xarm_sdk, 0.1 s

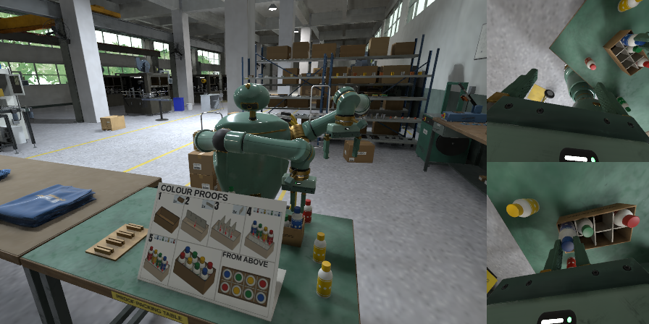R 554 67 992, 0 0 -100, -49 -87 0, 22. L 448 274 1147, 0 0 -100, 0 -100 0, 110. Base. Camera 1319 -252 1432, -94 16 -31, 17 99 -1
right.set_servo_cartesian([554.3, 66.8, 992.1, -179.9, -0.2, -29.6])
right.set_gripper_position(166)
left.set_servo_cartesian([447.5, 274.5, 1147.0, -180.0, 0.2, 0.0])
left.set_gripper_position(850)
base.move(0.0, 0.0, 0.0)

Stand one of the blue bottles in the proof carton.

right.set_servo_cartesian([554.5, 66.1, 987.5, -179.9, -0.2, -29.6])
right.set_gripper_position(129)
left.set_servo_cartesian([447.5, 274.3, 1147.1, -180.0, 0.2, 0.0])
